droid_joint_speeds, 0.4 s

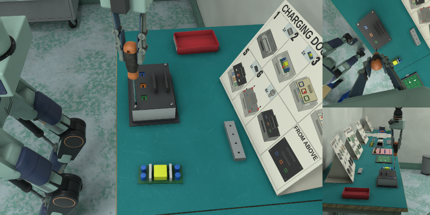R joints 71 17 62 113 -18 60 -71, 417 -121 241, 0 -1 -100, 94 -34 0, 31. Torso joints 355. Base. Camera 435 -707 687, 6 67 -74, 100 -8 0

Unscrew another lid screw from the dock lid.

[-0.34, -0.10, -0.43, -0.03, 0.17, -0.02, 2.03, 1.00, -0.001, 0.000, 0.000, 0.000]
